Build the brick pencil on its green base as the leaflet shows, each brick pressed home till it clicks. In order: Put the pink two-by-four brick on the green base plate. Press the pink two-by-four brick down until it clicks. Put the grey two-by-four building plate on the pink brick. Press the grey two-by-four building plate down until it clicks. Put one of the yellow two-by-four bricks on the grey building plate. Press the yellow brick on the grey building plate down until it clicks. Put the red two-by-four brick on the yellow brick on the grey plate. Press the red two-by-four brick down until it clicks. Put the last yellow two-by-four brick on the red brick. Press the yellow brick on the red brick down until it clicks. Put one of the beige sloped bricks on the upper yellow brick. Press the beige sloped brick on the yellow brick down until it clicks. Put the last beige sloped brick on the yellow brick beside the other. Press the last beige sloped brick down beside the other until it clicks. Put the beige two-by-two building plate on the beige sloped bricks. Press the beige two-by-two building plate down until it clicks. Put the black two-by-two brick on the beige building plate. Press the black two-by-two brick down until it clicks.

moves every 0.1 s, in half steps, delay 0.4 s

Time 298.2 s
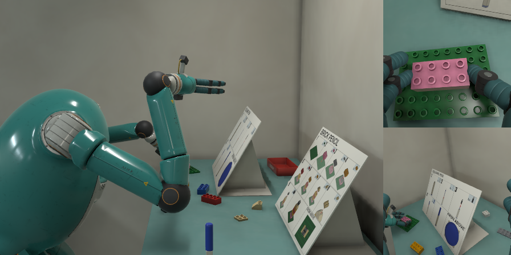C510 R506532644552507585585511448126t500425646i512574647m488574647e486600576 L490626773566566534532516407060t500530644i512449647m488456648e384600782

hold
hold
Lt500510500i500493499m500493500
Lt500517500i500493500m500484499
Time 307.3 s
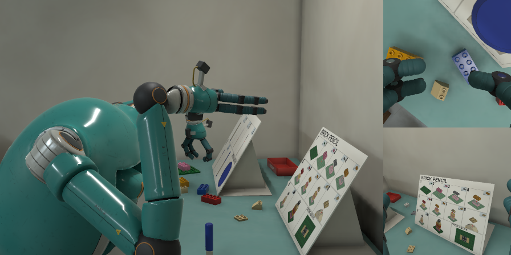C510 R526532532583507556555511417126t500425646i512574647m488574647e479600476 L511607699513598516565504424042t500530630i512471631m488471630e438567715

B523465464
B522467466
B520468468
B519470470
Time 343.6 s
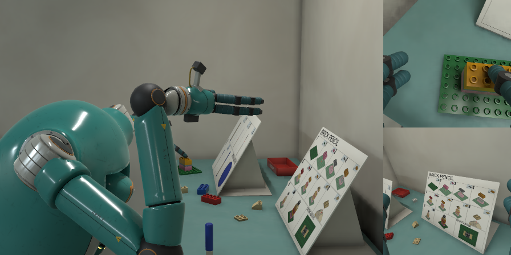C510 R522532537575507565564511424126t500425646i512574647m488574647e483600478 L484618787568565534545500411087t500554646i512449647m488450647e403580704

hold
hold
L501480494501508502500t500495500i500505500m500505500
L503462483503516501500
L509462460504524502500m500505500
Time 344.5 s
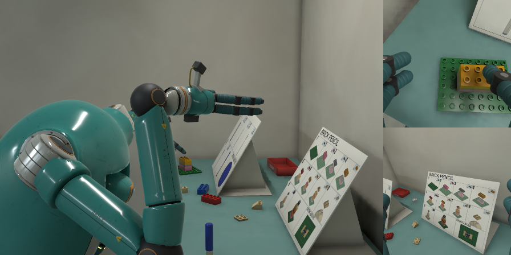C510 R522532537575507565564511424126t500425646i512574647m488574647e483600478 L485611780571565526532503405077t500548646i512454647m488454647e402577704

L525492401503530501500t500495500i500506500m500506500
L525496401503530501500t500499500i500501500m500501500
L525500401503530501500t500495500i500503500m500503500
L525500401503530501500t500501500i500498500m500497500
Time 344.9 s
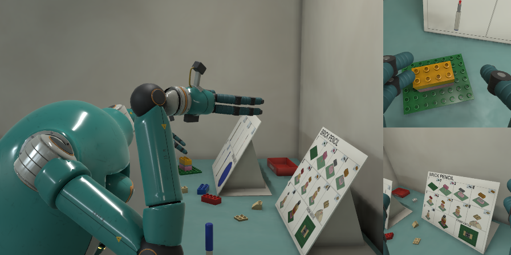C510 R522532537575507565564511424126t500425646i512574647m488574647e483600478 L490608760575565511509507401073t500546646i512456647m488456647e396579700

L523500402503528498500
L525502401503528498500
L526504403502528499500m500499500
L526504403502528499500i500499500
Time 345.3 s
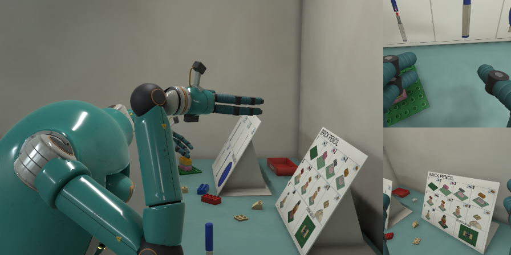C510 R522532537575507565564511424126t500425646i512574647m488574647e483600478 L496608738576565496487510401068t500543646i512458647m488458647e392580697

L525504401503528498500
L527506400504530499500
L528508402504530499500
L526510403503530498500
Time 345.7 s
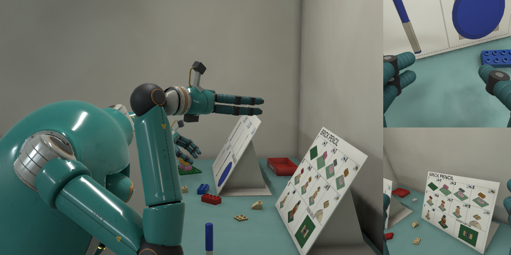C510 R522532537575507565564511424126t500425646i512574647m488574647e483600478 L501608719575565484469512406071t500545646i512457647m488456647e391582695

L525512404503530498500
L526514406503530498500
L523518409503530498500
L520522419503530498500
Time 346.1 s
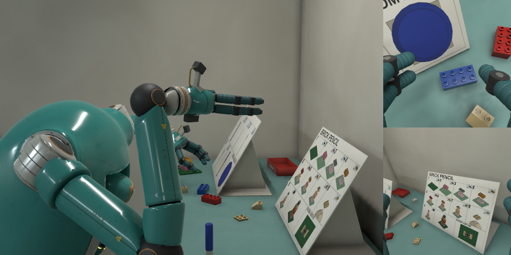C510 R522532537575507565564511424126t500425646i512574647m488574647e483600478 L507611694570565469447516417071t500545646i512456647m488456647e394584697

L519524432501528497500
L514526449501528497500
L509528467503526498500
L504520485
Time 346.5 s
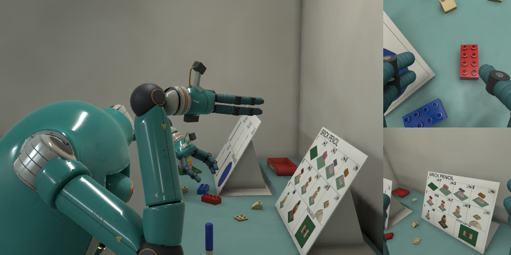C510 R522532537575507565564511424126t500425646i512574647m488574647e483600478 L511614677563565457432519429071t500545646i512456647m488456647e401587701

L501508494500504500500
hold
hold
hold
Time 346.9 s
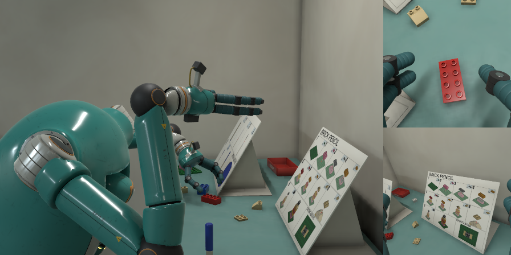C510 R522532537575507565564511424126t500425646i512574647m488574647e483600478 L514620668556565448422521442071t500545646i512456647m488456647e407591702

hold
L501500502
L503500501
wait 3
L502516499e497500499
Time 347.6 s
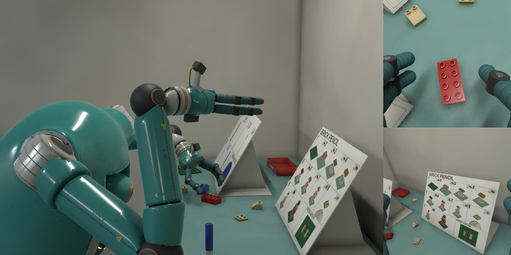C510 R522532537575507565564511424126t500425646i512574647m488574647e483600478 L514620668556564448421521442071t500545646i512456647m488456647e407591703

L503532501
L503540501502500499500
L500538500
L500528500
L500518500
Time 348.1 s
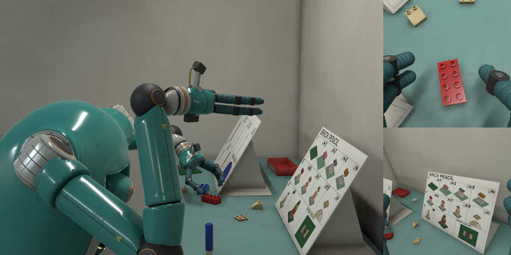C510 R522532537575507565564511424126t500425646i512574647m488574647e483600478 L514623668556564448421521442071t500545646i512456647m488456647e407592702

L500510500
L498508501500500500500
hold
L501506502t500502500
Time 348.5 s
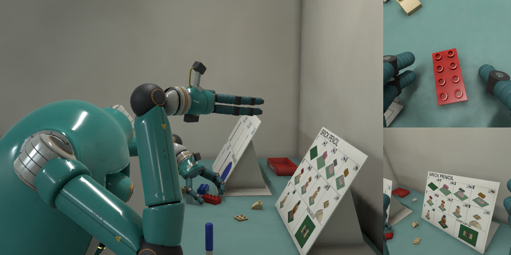C510 R522532537575507565564511424126t500425646i512574647m488574647e483600478 L515629668556564448422522442071t500545646i512456647m488456647e407595701

Lt500500501m500509500
Lt500499500m500512501
Lt500496500m500516499
Lt500481500m500516498
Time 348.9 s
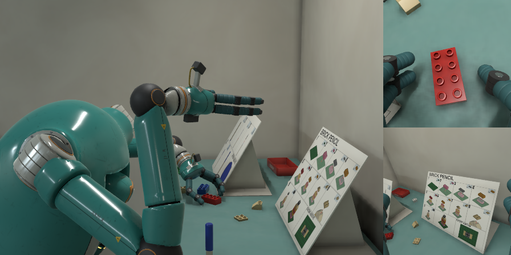C510 R522532537575507565564511424126t500425646i512574647m488574647e483600478 L514629668556564447422521442070t500544645i512456647m488456647e407595701

Lm500515498
Lm500513498
Lt500492499m500512498
Lt500492499m500512498
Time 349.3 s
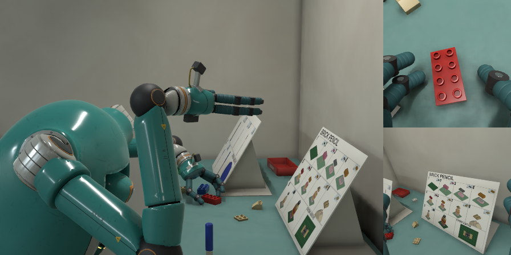C510 R522532537575507565564511424126t500425646i512574647m488574647e483600478 L514629668556564447421521442058t500539646i512456647m488472646e407595701

Lt500490498m500513497
Lt500488498m500513496
Lt500487498
Lt500487497
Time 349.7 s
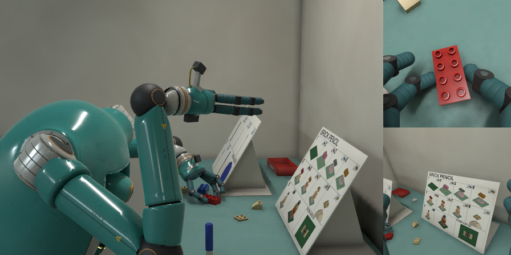C510 R522532537575507565564511424126t500425646i512574647m488574647e483600478 L515630668556564448422522442038t500525646i512456647m488483646e407595701

hold
L500496500t500488497m500515495
L500474500500494500500
L499450503500488500500
L503430512500478500500
L507420522500470500500
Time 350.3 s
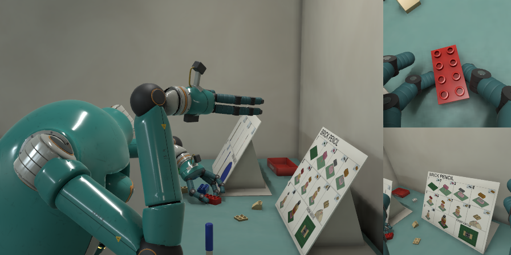C510 R522532537575507565564511424126t500425646i512574647m488574647e483600478 L514630668556564448422522442037t500524647i512456647m488482646e407595701

L511422531500466500500
L514430542500464500500
L516438549499462498500
L519444553499462498500
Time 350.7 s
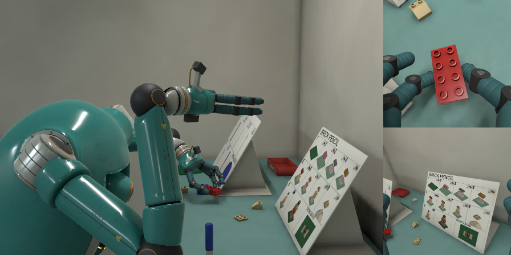C510 R522532537575507565564511424126t500425646i512574647m488574647e483600478 L515615671564564458432522430037t500523647i512456647m488482646e404588702

L519450557500460500500
L519456560500460500500
L518462563500462500500
L516466564500462500500
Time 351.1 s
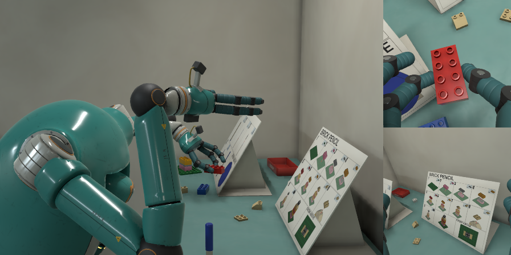C510 R522532537575507565564511424126t500425646i512574647m488574647e483600478 L518603680572564474451522416037t500523647i512456647m488482646e404581704

L515470565500462500500
L513472566500462500500
L510476568502460499500
L507480568502460499500
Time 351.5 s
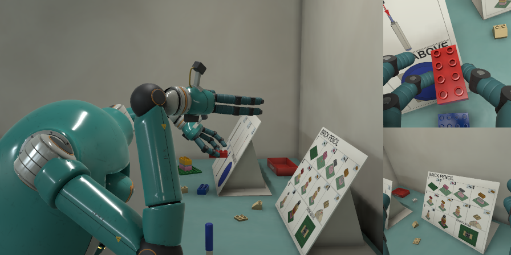C510 R522532537575507565564511424126t500425646i512574647m488574647e483600478 L523592696577564499480522404037t500523647i512456647m488482646e407575707

L504482567500462500500
L501484567500462500500
L496488565502462499500
L491490566502462499500
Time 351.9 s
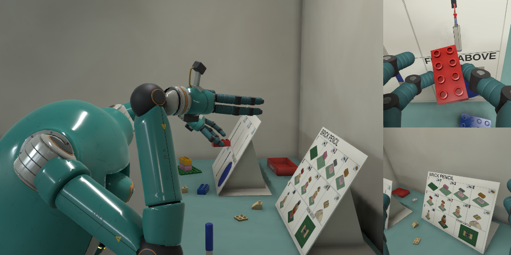C510 R522532537575507565564511424126t500425646i512574647m488574647e483600478 L525587709575564518505522403037t500523647i512456647m488482647e411572709

L489492566501462502500
L483496564501460502500
L479498562500460500500
L476500562500462500500
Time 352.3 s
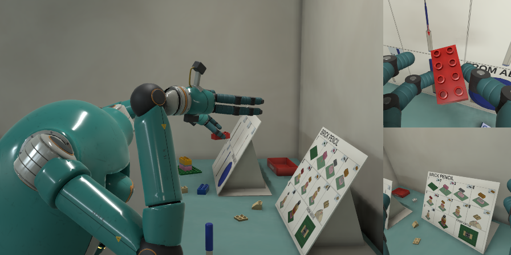C510 R522532537575507565564511424126t500425646i512574647m488574647e483600478 L524584724567564539533521408037t500523647i512456647m488482647e415570711

L472504562501462502500
L468506560503462501500
L466508557502462499500
L463510556500462500500
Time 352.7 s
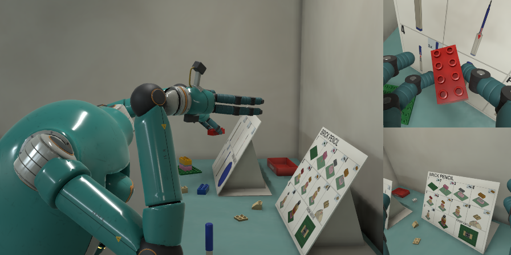C510 R522532537575507565564511424126t500425646i512574647m488574647e483600478 L520583739553564556558521421037t500523647i512456647m488482647e418567712

L460516556500462500500
L459518554500462500500
L460520551501462502500
L460526548501462502500
